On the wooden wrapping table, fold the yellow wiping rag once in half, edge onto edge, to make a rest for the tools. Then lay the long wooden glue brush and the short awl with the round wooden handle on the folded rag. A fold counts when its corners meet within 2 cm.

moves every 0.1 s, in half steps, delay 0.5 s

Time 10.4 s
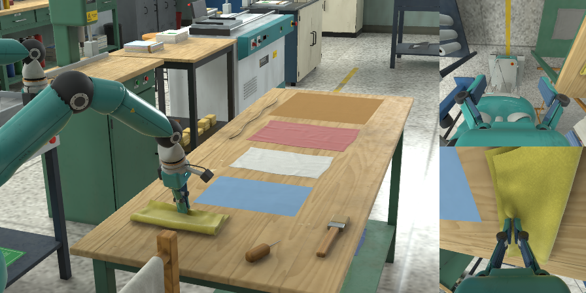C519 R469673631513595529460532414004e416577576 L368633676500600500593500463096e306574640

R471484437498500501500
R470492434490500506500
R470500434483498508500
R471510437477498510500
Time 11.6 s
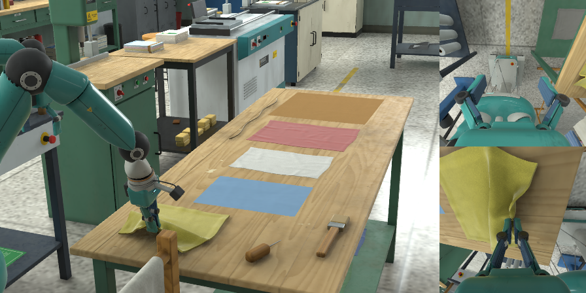C519 R452671595508598518459520411004e402563558 L368633675500600500593500463096e306574640

hold
hold
hold
R502498507500500500516
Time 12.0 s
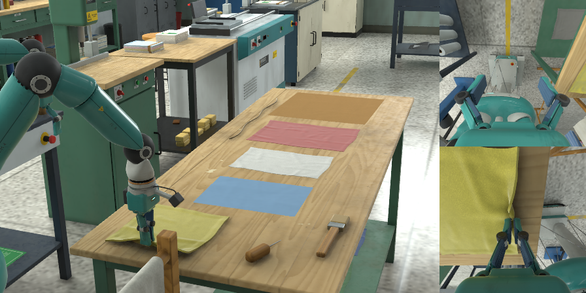C519 R450675589500600501459502409004e406566560 L368633676500600500593500463096e306574640

R505496514500500500520
R505484512
R500472506500500500523
R489460503
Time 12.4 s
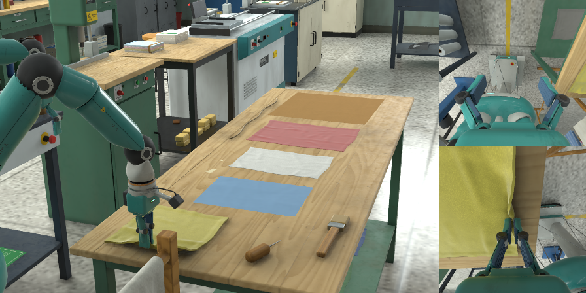C519 R450675588500600500459500409004e406566561 L368633676500600500593500463096e306574640

R476452504500500500503
R459450508
R450454508
R455464507
